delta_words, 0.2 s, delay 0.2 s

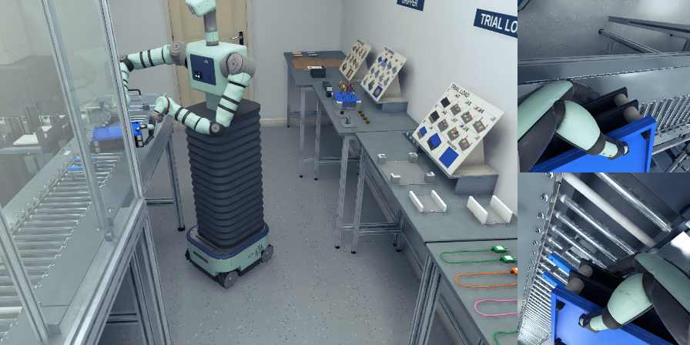R -748 701 1760, -17 1 -98, 0 100 1, 59, tips 13 8 105, 18 79 105, 3 79 105. L -572 698 1706, -64 1 -77, -1 -100 -1, 60, tips 13 -7 105, 18 -81 105, 3 -80 105. Base. Camera 877, -1 47 88, 100 3 0

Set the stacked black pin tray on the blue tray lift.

R left 49 down 4 near 31 cw 6 close 15t502527496i499473499m501483498 L left 54 down 5 near 49 cw 6 close 15t503475498i499529499m500515498 B500500500
